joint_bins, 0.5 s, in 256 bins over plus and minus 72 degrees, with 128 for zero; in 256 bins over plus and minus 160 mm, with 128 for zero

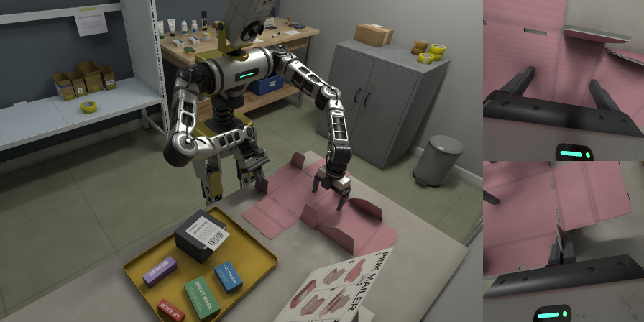R joints 71 40 -111 134 -159 84 -77, 359 -117 898, 58 3 -81, 5 -100 0, 3. L joints 75 6 -91 50 -100 78 -45, 546 43 875, 0 0 -100, 100 -1 0, 106. Torso joints 467. Base. Camera 927 -754 1684, -58 53 -62, 65 76 4

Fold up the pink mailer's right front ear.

136 129 137 120 165 119 113 1 128 128 128 128 128 128 128 246 127 128 128 128
